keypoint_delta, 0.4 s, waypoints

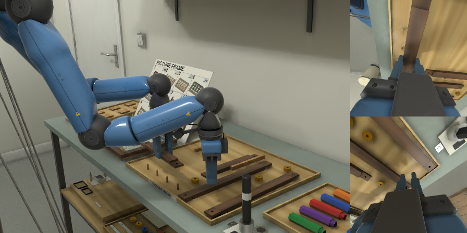R 73 535 1054, 0 100 0, -2 0 -100, 17. L -65 533 1245, 0 100 0, 87 0 50, 30. Base. Camera 1470, -2 31 95, 100 5 0

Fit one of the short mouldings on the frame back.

R500500501500500499500500499 L428499639475501477522501524 B500500500
